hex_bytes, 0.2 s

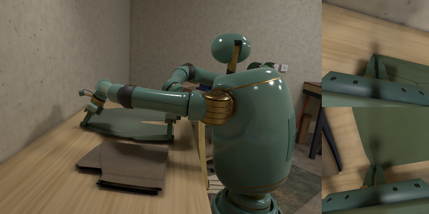R 59 390 955, 0 100 0, 3 0 100, 7. L -362 403 1096, -50 87 1, 3 1 100, 7. Base. Camera 1231, 1 27 96, 100 -6 0

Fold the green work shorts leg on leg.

801823745800800800EE08308087A5800800800EED800800800
